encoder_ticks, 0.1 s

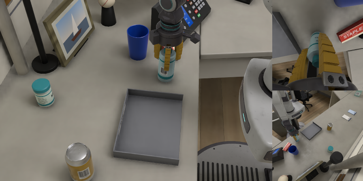R joints 28 47 117 17 -30, 392 -178 821, 0 0 -100, 3 -100 0, 53. Torso joints 505. Camera 378 623 1541, 10 -67 -74, -99 -15 0
2370,2578,3379,2238,1707,53,505

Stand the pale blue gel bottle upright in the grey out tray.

2368,2540,3385,2269,1709,44,505
